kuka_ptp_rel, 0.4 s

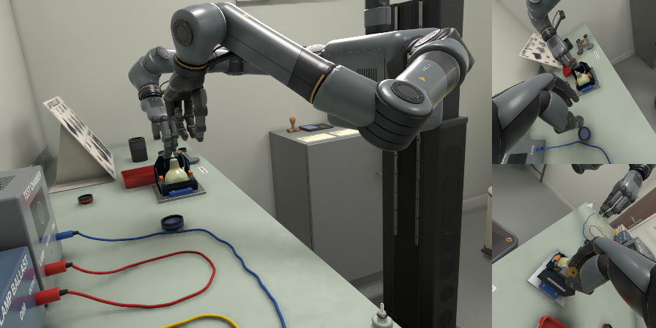R joints 76 74 -66 91 128 -73 -61, 583 -224 120, 1 -1 -100, 0 100 -1, 16, tips 16 31 123, 25 64 124, 6 63 124, -13 42 57. L joints 63 40 -30 97 88 -89 -20, 582 37 188, 0 0 -100, -17 99 0, 30, tips 17 -24 123, 26 -70 125, 6 -71 125, -13 -40 67. Torso joints 580. Base. Camera 794 788 322, -38 -89 -26, -90 42 -10

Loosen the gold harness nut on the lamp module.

R: PTP_REL {A1 3.29, A2 -11.02, A3 0.16, A4 -14.23, A5 0.64, A6 -20.53, A7 -24.68}
R: GRIP(2.8)
R: SET_thumb({thumb_x -2.8, thumb_y -22.5, thumb_z 7.9})
R: SET_index({index_x 1.0, index_y 12.3, index_z 3.7})
R: SET_middle({middle_x 0.0, middle_y 12.1, middle_z 4.6})
R: SET_ring({ring_x -0.3, ring_y -0.1, ring_z -0.4})
L: PTP_REL {A1 0.09, A2 -0.04, A3 -0.06, A4 0.19, A5 -0.07, A6 -0.03, A7 0.25}
L: GRIP(30.7)
